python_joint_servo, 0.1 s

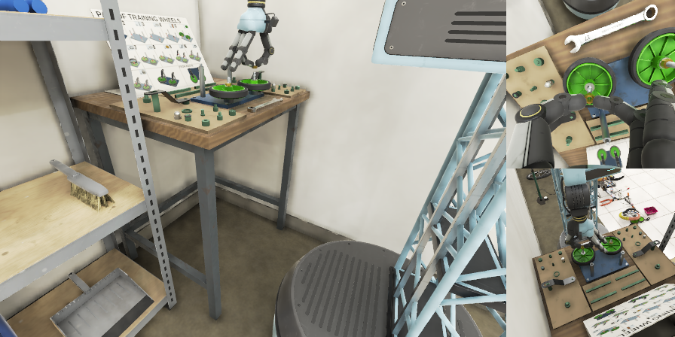R joints 35 34 12 115 -12 32 -79, 594 -250 912, 0 0 -100, 43 90 0, 10, tips 0 -19 158, 30 110 169, 0 14 160, -30 107 171. Torso joints 530. Base. Camera 146 586 1012, 40 -78 -49, -88 -48 3
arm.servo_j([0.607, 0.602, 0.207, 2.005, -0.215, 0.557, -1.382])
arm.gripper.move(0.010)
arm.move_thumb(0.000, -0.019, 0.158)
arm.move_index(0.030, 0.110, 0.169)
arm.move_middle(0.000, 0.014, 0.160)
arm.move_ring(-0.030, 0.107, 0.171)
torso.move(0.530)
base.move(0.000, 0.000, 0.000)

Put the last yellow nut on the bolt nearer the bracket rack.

arm.servo_j([0.600, 0.614, 0.202, 2.005, -0.219, 0.545, -1.376])
arm.gripper.move(0.000)
arm.move_thumb(0.000, -0.017, 0.156)
arm.move_index(0.030, 0.112, 0.168)
arm.move_middle(0.000, 0.010, 0.158)
arm.move_ring(-0.030, 0.111, 0.168)
